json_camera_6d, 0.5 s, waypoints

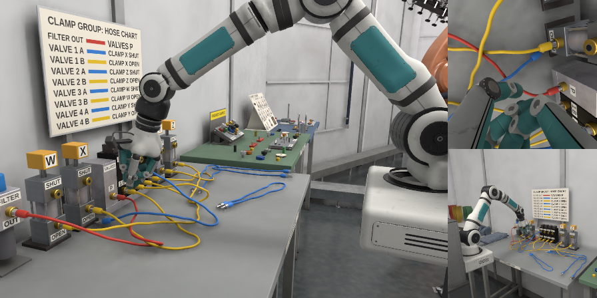R -234 84 856, -32 90 28, -3 -31 95, 20, tips 0 -13 145, -20 6 93, 16 22 146, -8 11 147, 12 3 124. Base. Camera 393, 1 -98 -22
{"arm": {"position": [-0.234, 0.084, 0.856], "rotation": [-0.946, -0.297, -0.129, -0.033, -0.306, 0.951], "gripper": 0.020, "thumb": [0.000, -0.013, 0.145], "index": [-0.020, 0.006, 0.093], "middle": [0.016, 0.022, 0.146], "ring": [-0.008, 0.011, 0.147], "little": [0.012, 0.003, 0.124]}, "base": [0.000, 0.000, 0.000]}

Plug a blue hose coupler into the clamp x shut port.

{"arm": {"position": [-0.213, 0.085, 0.865], "rotation": [-0.907, -0.349, -0.236, -0.114, -0.336, 0.935], "gripper": 0.020, "thumb": [0.000, -0.012, 0.146], "index": [-0.020, 0.006, 0.093], "middle": [0.015, 0.021, 0.146], "ring": [-0.009, 0.011, 0.147], "little": [0.012, 0.004, 0.124]}, "base": [0.000, 0.000, 0.000]}
